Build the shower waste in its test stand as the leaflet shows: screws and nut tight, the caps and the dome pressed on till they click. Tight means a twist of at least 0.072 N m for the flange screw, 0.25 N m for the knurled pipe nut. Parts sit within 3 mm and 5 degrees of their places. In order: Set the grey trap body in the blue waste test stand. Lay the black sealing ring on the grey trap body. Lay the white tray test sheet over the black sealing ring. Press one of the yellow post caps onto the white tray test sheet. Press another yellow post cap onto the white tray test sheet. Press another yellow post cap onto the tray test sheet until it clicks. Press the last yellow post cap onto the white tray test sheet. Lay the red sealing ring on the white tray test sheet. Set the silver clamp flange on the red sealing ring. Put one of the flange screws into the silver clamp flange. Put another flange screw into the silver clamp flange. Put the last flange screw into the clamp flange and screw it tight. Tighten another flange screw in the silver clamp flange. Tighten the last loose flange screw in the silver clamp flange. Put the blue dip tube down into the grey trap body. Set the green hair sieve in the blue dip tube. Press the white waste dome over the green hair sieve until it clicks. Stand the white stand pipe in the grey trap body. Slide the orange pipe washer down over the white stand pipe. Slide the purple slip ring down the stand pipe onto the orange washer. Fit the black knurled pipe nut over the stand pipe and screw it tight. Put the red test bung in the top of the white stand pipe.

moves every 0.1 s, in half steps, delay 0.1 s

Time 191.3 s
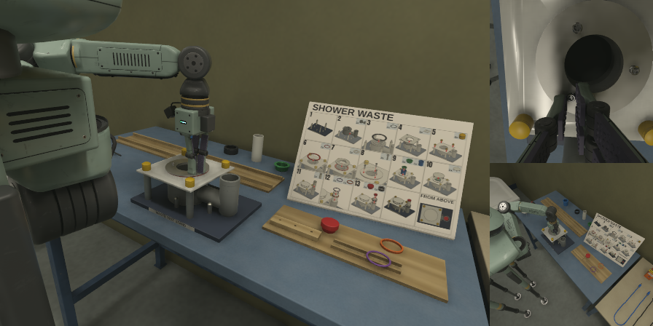C522 R475570415500600500547500588008e386515404

hold
hold
hold
hold
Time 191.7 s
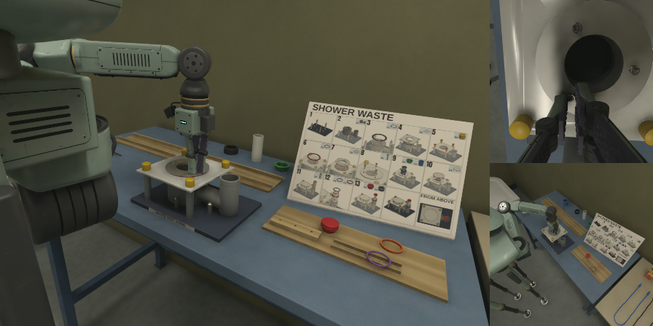C522 R475570415500600500547500588007e386515404

hold
R500500500500508500500
R498500499500550500500
R497500497500596500500
R495500496500620500500e501572536
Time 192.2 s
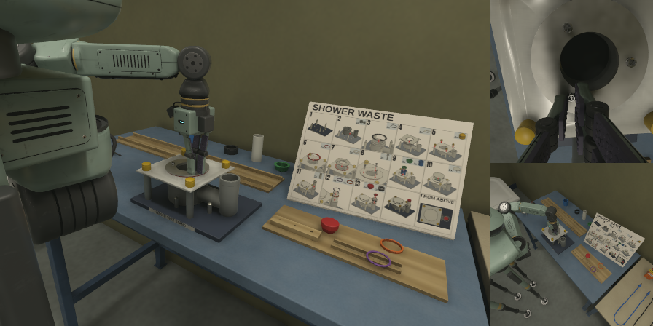C522 R475570415500600500574500567007e385520406

R495500496500622500500e503560528
R494500498500626500500e499538515
R494500500500624500500e494508498
R493500502500626500500e494498494
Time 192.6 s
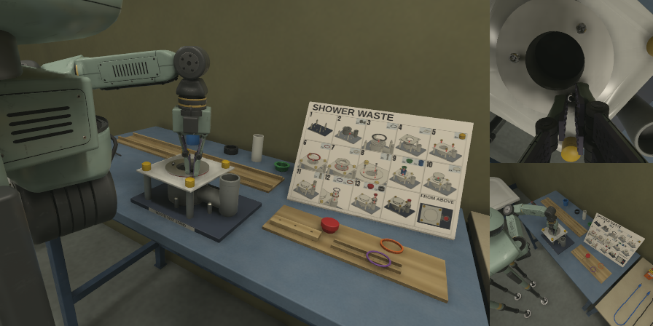C522 R474570415500600500600500496007e386528410

R492500504500624500500e494508498
R494500504500626500500e496506499
R496500505500626500500e497498497
R496500507500624500500e499500497
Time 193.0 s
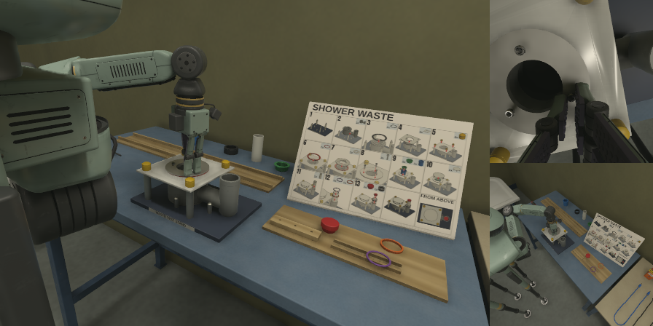C522 R472570415500600500559500419007e384529409

R497500508500624500500e499498497
R499500508500624500500e499490496
R502500507500626500500e501488496
R503500505500624500500e503500503
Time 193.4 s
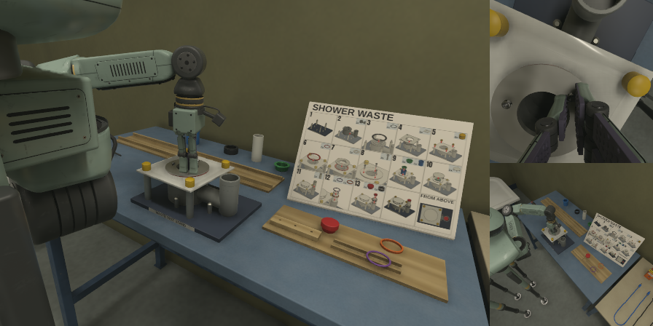C522 R472570417500600500464500407007e384528408

R504500506500628500500e505500504
R506500506500626500500e506492502
R507500504500624500500e507496504
R508500501500624500500e506500506
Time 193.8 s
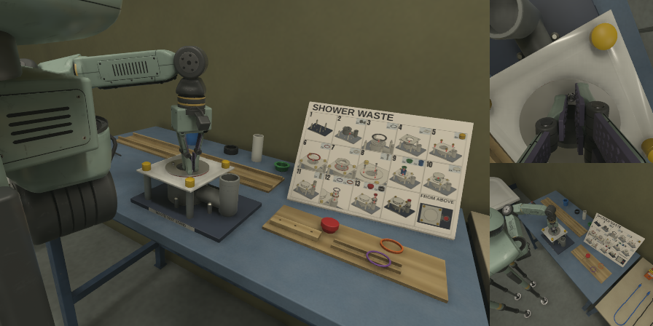C522 R473570418500600500408500460007e385527409

R508500501500626500500e506492502
R509500499500626500500e508502507
R508498496500626500500e506504506
R506498494500624500500e510522516
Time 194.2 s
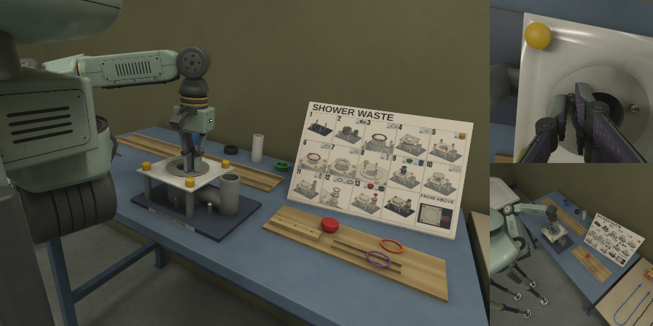C522 R475570418500600500417500556007e387528410

R504498493500618500500e506510508
R503498497500578500500e504496501
R501498498500532500514
R500498500500506500512
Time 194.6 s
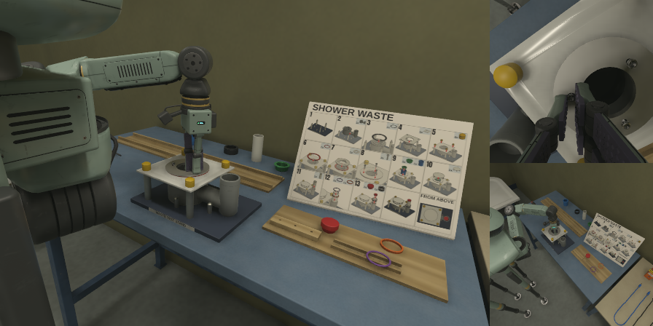C522 R475570417500600500460500592008e387528411

hold
hold
hold
hold
R499500502500454500500
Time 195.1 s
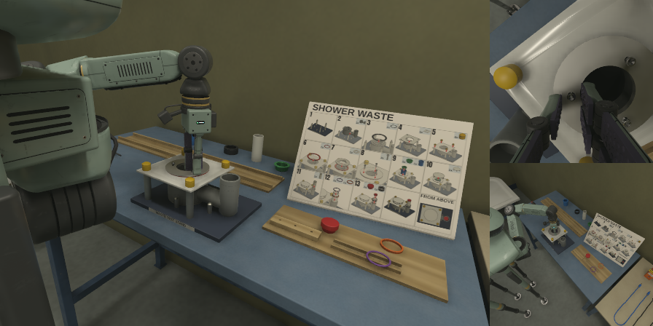C522 R475570417500600500460500592019e387528411

R497498503500408500500e490450472
R496498505500386500500
R494500504500384500500e492460474
R495500503500384500500e492474480
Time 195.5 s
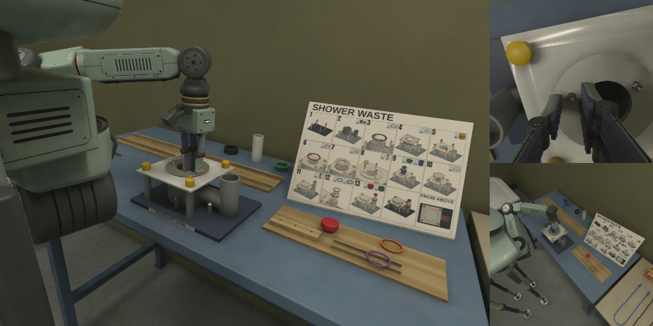C522 R475569418500600500420500560019e386520407

R494502500501384498500e491496491
R492500499500382500500e492508497
R492500499500384500500e493502496
R494500498500386500500e494500494
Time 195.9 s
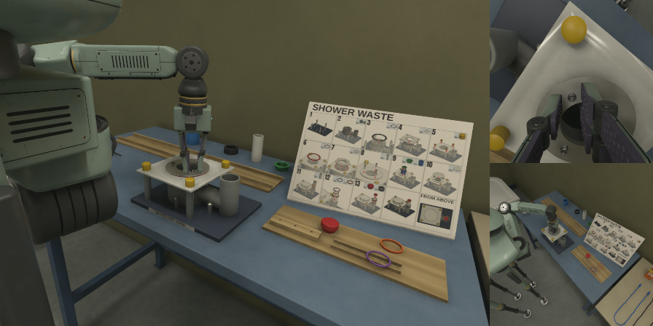C522 R473570418500600500402500481019e385518405

R495500496500384500500e494506498
R496500494500386500500e496498494
R497500495500384500500e495498496
R498500493500386500500e496504499
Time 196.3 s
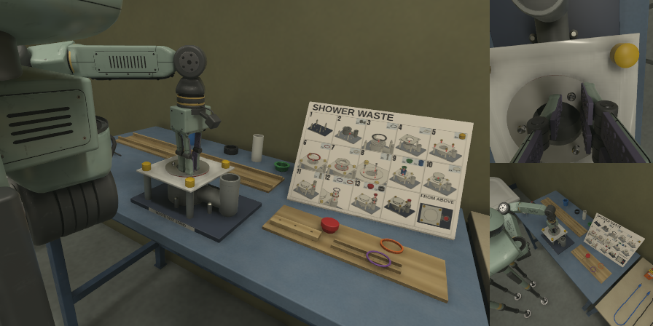C522 R472570417500600500457500410019e383518403

R498500493500384500500e497506501
R501500492500384500500e500500500
R503500492500382500500e502496501
R504500495500386500500e503494499
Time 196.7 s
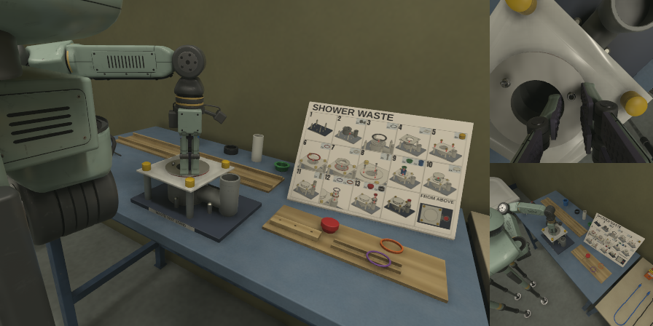C522 R472570416500600500529500404019e383518403

R506500496500386500500e504496501
R506500496500386500500e506504506
R507500498500386500500e505508510
R506500500500386500500e506502506
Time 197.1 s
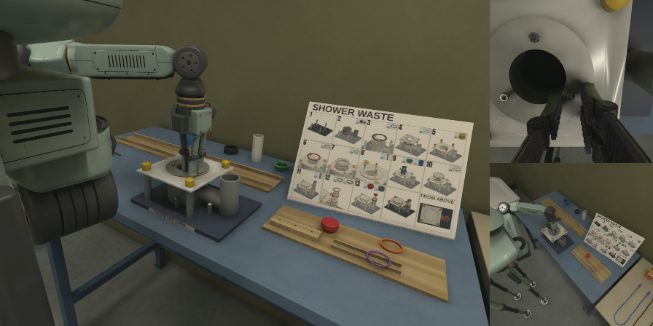C522 R473570415500600500594500466019e384518404

R506500500500386500500e505498504
R506500500500386500500e505498504
R506500502500384500500e506496502
R505500504500386500500e506496502
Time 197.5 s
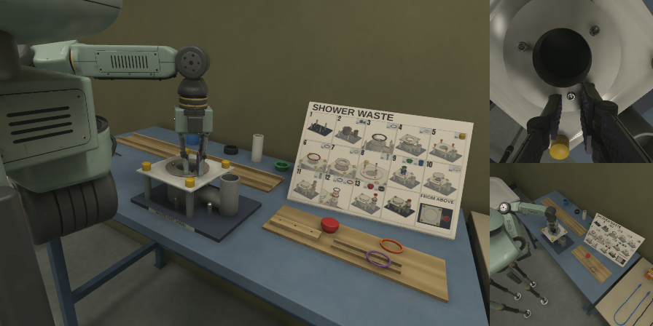C522 R474570415500600500593500537019e385518405

R504500506500392500500e504480493
R503500503500430500500
R500500500500472500500
hold
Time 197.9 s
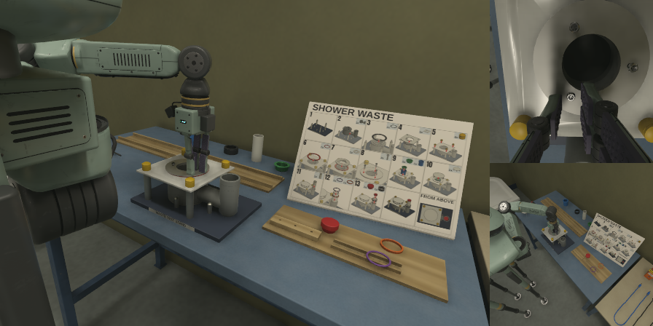C522 R475570416500600500548500588019e386515404

R500500500500500500500
hold
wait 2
R499502502500500500480
hold
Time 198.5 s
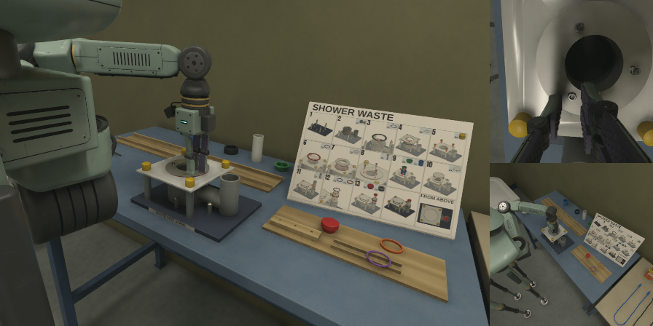C522 R475570415500600500546500589019e386514404

hold
hold
hold
hold
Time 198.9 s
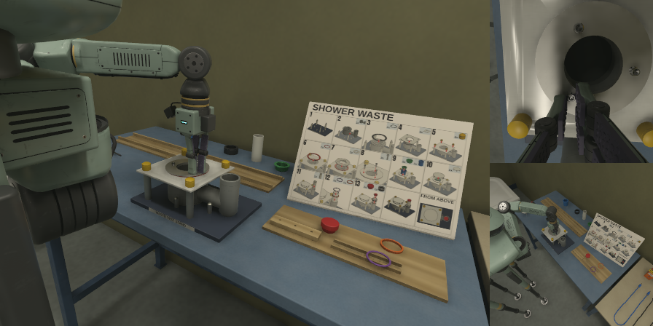C522 R475570416500600500546500589008e386514404

hold
hold
hold
hold
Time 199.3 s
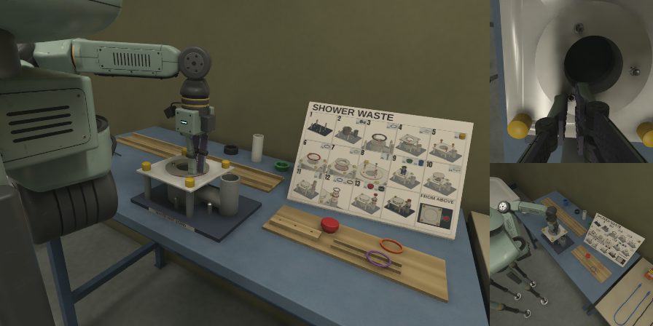C522 R475570416500600500546500589007e386514404

R501500498500508500500
R499500497500550500500
R497500495500596500500e499556529
R495500496500620500500
R493500496500626500500
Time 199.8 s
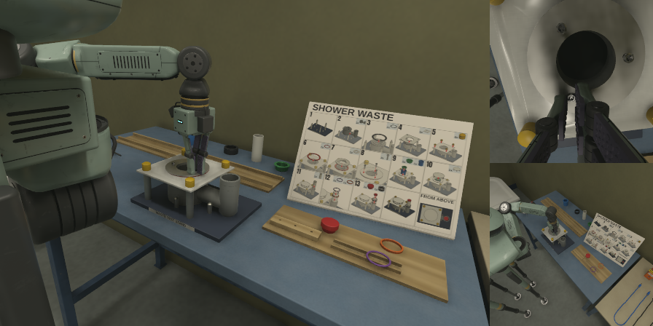C522 R475570415500600500580500560007e386524408

R492500499500626500500e499538515
R494500500500626500500e496506499
R493500502500622500500e494498494
R492500504500624500500e497504497
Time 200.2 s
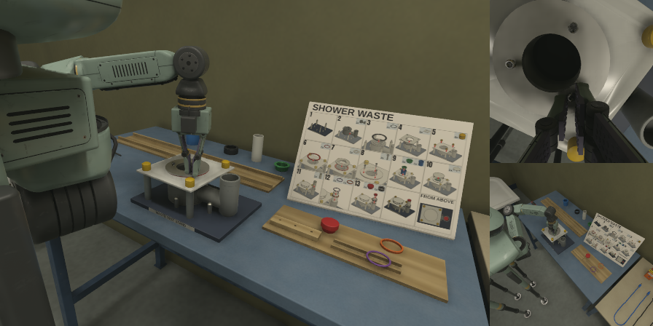C522 R473570415500600500597500476007e385528409

R494500504500626500500e497502497
R496500507500626500500e497496495
R497500508500628500500e500502500
R497500508500626500500e502500501
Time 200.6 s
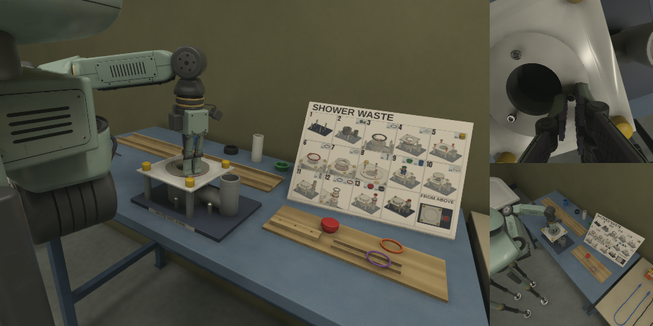C522 R472570416500600500552500414007e384529409

R499500508502626501500e500498500
R502500507502626501500e501500503
R504500508500626500500e504496501
R504500506500626500500e503490499
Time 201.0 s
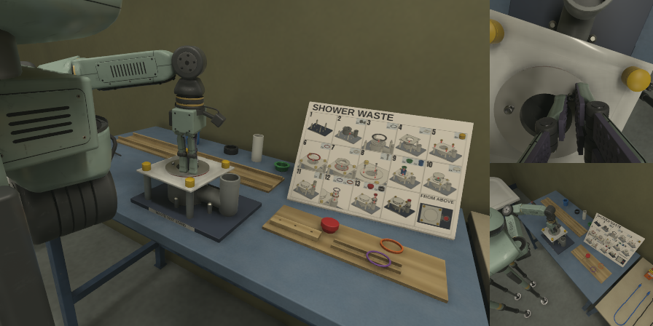C522 R472570417500600500465500406007e384529409

R505500504500626500500e503486497
R508500503500626500500e506494502
R508500503500624500500e507498504
R508500501500624500500e506492502
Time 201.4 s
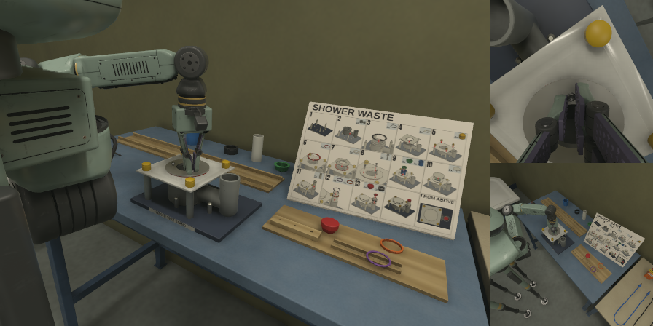C522 R473570418500600500405500469007e385527409

R507500498500628500500e508502507
R508500496500626500500e506506508
R506500496500628500500e510524516
R504500495500616500500e506512508
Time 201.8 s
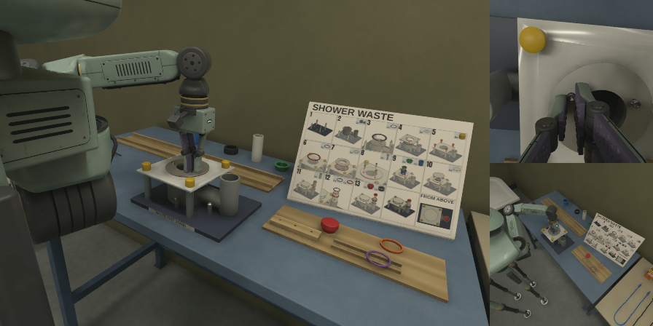C522 R475570418500600500423500563007e387529411

R503500497500576500500e502498501
R501500498500530500514
R500500500500506500512
hold
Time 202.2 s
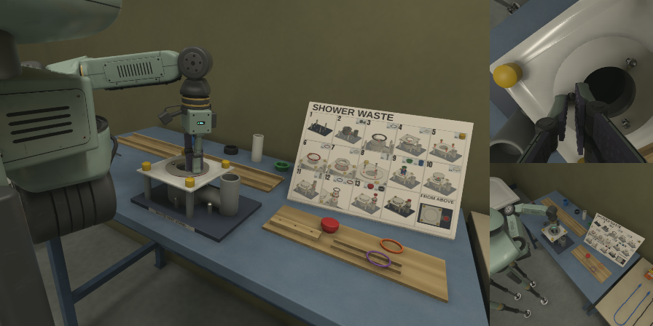C522 R475570417500600500458500591008e387528411

hold
hold
hold
R499500502500452500500
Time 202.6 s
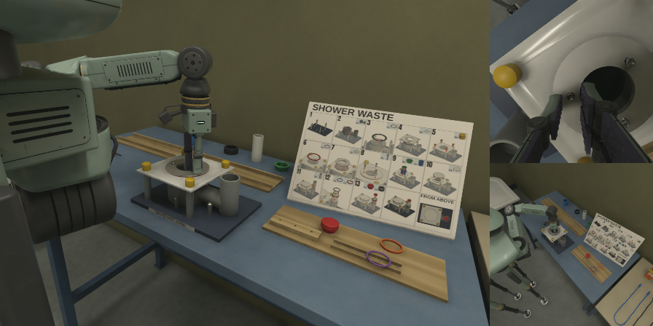C522 R475570417500600500458500591019e387528411

R497500503500404500500e490450472
R496500505500380500500
R495500503500380500500e491464476
R495500503500378500500e493488489
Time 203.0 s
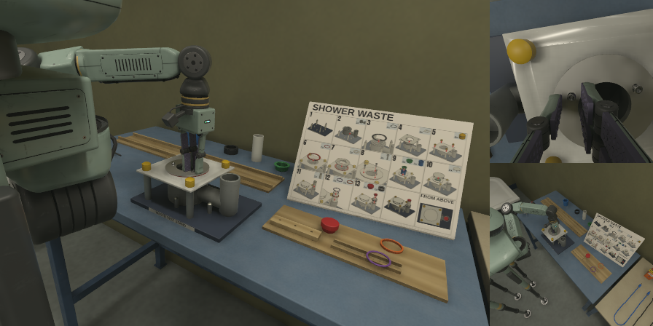C522 R475570418500600500412500547019e386519406

R493500502500378500500e492494491
R494500500500380500500e492496491
R492500497500382500500e492496491
R493500496500382500500e492496491
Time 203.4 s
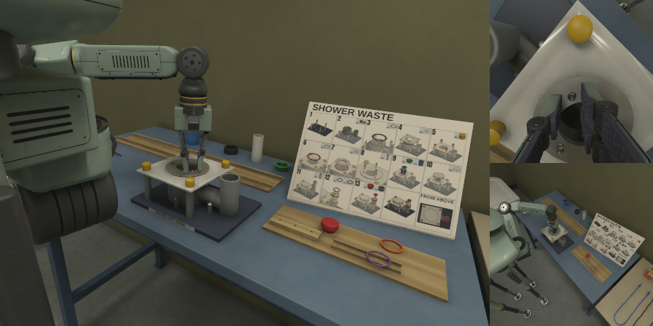C522 R473570418500600500404500473019e385518405

R495500496500380500500e493502496
R497500495500378500500e494504498
R497500495500378500500e496496494
R498498493500380500500e497498497
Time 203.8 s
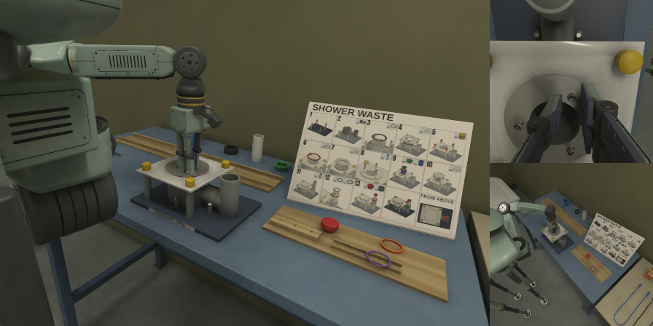C522 R472570417500600500467500406019e383518403

R500498494500378500500e499510504
R502500494500380500500e500510506
R504502495500378500500e502498501
R504500493500382500500e504496501
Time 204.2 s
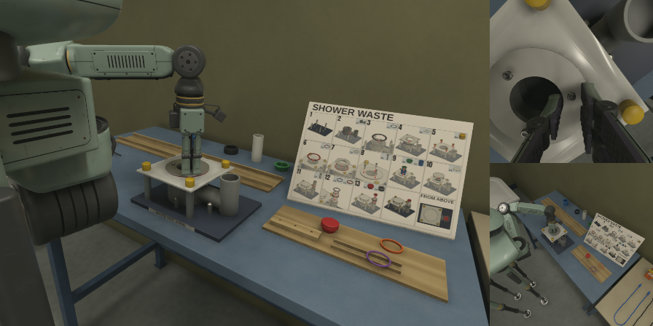C522 R472569416500600500552500414019e383518403

R504500495500380500500e506498502
R505500497500380500500e506502506
R507500498500380500500e507498504
R509500499500380500500e506500506
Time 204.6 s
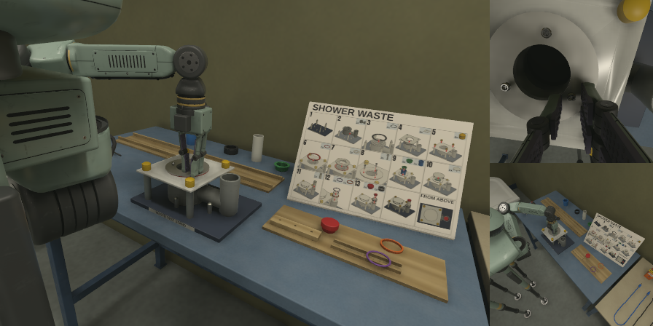C522 R473570415500600500599500483019e384518404

R506500500500386500500e507498504
R504500501500430500500
R502500501500470500500
R500500500
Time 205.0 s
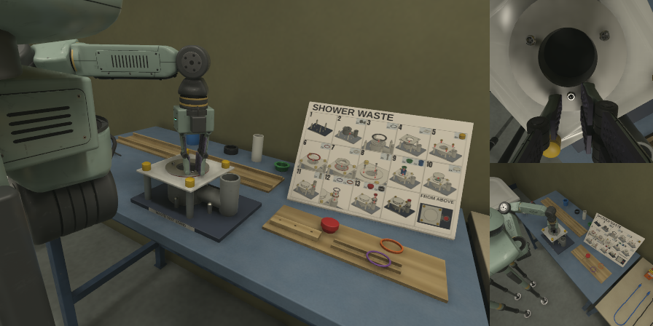C522 R475570415500600500590500544019e385517405

hold
hold
R500502500
R499502502500500500480
hold
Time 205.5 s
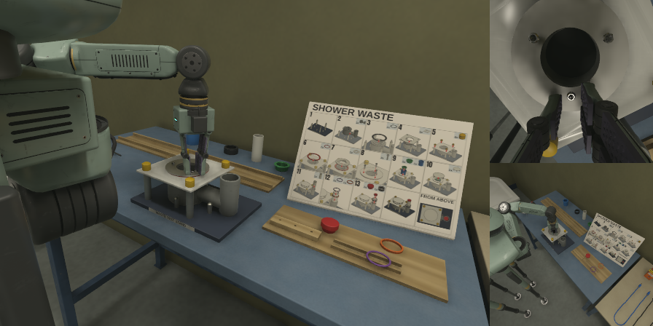C522 R475570415500600500589500546019e385517404

hold
hold
hold
hold
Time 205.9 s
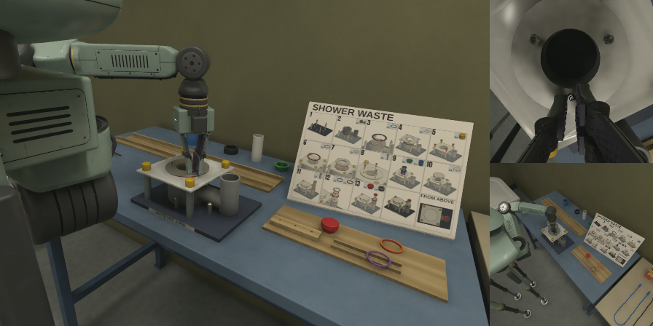C522 R474570415500600500589500546008e385517404

hold
hold
R500500500500508500500
R498500499500550500500e500536519
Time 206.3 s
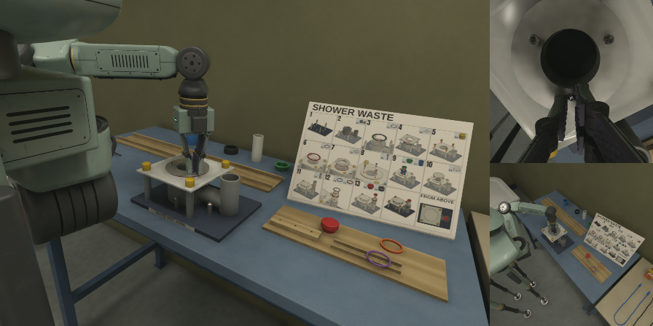C522 R474570415500600500589500546007e385517404

R496500499500594500500
R494500500500618500500e501550523
R494500500500620500500e499528510
R495500503500620500500e496508501
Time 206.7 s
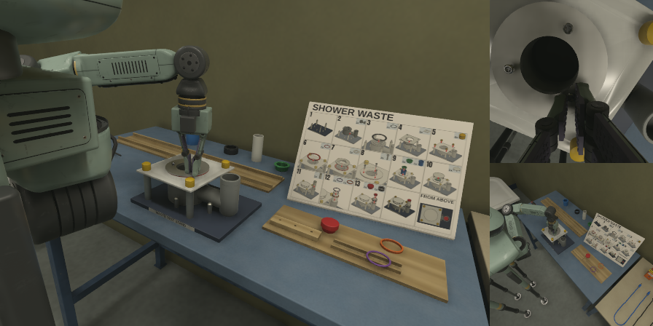C522 R473570415500600500598500482007e385526409

R495500503500622500500e496496494
R494500504500620500500e497502497
R496500505500622500500e498504499
R496500505500620500500e499498497
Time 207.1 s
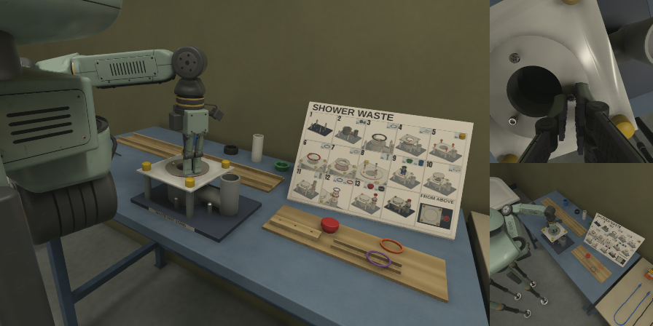C522 R472570416500600500549500413007e384527408

R498500506500622500500e499496497
R500500506500622500500e502500501
R500500506500622500500e503494499
R503500505500622500500e504506506
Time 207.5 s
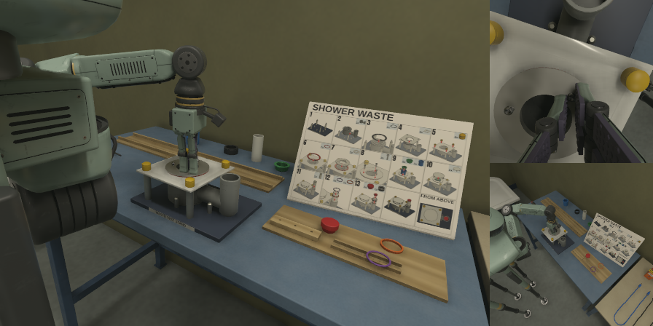C522 R472570417500600500455500411007e384527408

R504500506502620501500e506508508
R505500504500624500500e507498504
R505500504500622500500e506494502
R506500502500622500500e505498504
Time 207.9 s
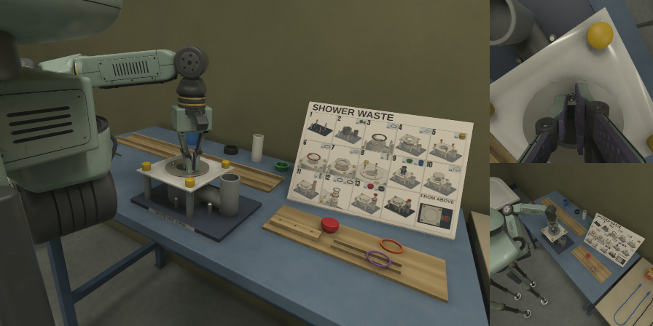C522 R473570418500600500406500466007e385527409

R506500500500622500500e506502506
R507498498500622500500e506502506
R507498498500622500500e505498504
R506498496500622500500e506518513
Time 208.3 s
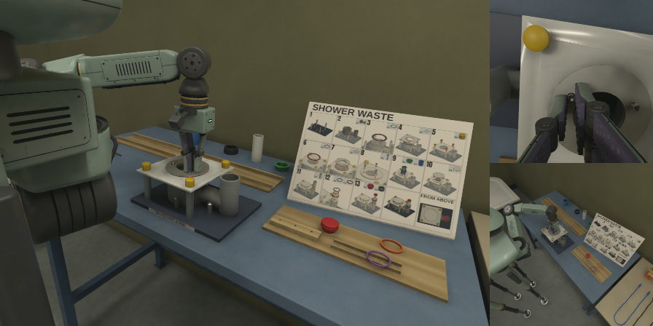C522 R474570418500600500414500551007e386527410

R504498495500614500500
R503498497500576500500
R501498498500530500514
R500498500500506500512
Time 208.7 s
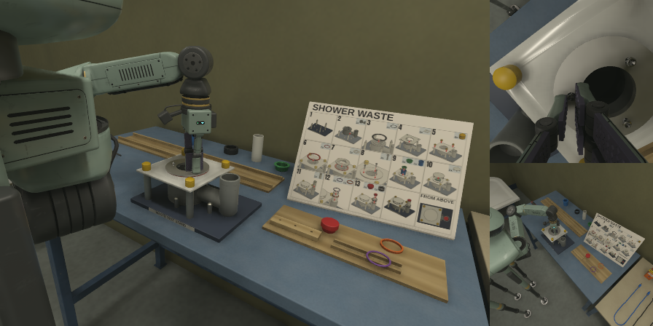C522 R475570417500600500461500592007e388533413

hold
hold
hold
hold
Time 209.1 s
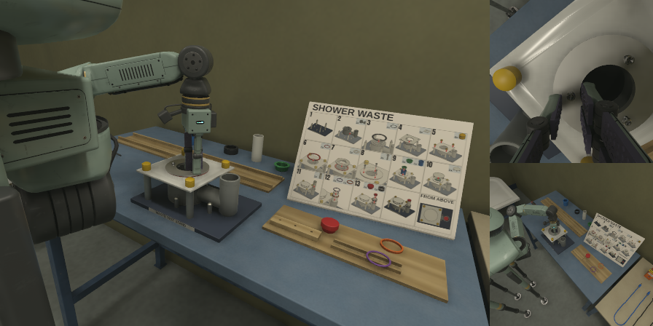C522 R475570417500600500462500593019e388533414

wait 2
R500486500e499490497
R500474500500494500500e500478494
R498472499500464500500e494464485
R497478501500432500500e491452476
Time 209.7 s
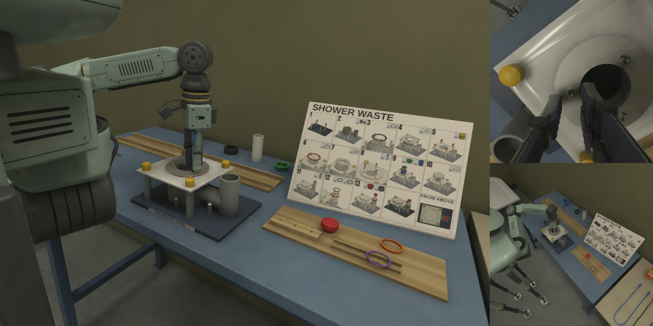C522 R475566417500600500453500588019e388529412

R494484504500408500500e486442466
R492488506500394500500
R490490505501392498500
R490492505501392498500e488470473
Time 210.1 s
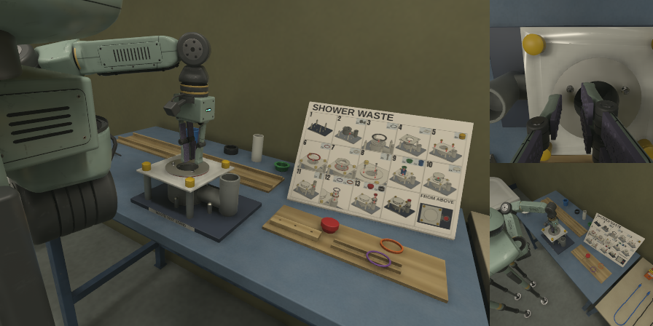C522 R474563418500600500411500545019e386520407

R487494506500392500500e491484482
R489496507500390500500e491494489
R490498505500392500500e493506496
R490496505500392500500e492500493
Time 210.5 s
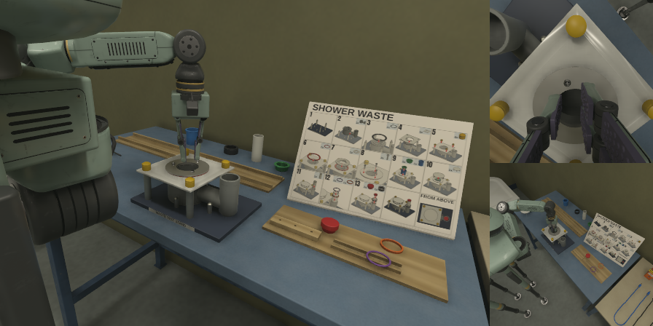C522 R472562419500600500405500468019e384515402

R490498505500392500500e492498491
R490498505500390500500e492506497
R492500506500390500500e494500494
R491498508500388500500e492496491
